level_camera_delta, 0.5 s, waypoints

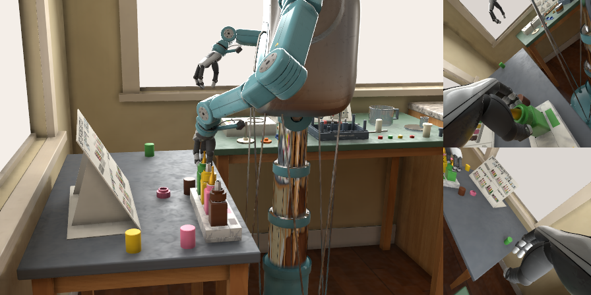R -55 310 2114, 0 100 0, -87 0 -49, 35, tips 16 22 124, 21 72 126, 4 72 125. L -48 465 1487, -1 100 1, 37 1 -93, 39, tips 15 -15 124, 21 -70 126, 4 -68 126. Base. Camera 588, 0 26 96, 100 -1 0

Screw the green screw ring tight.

R500500500500500500501t500499500 L502500499499551500481t501477496i499517496m501508498
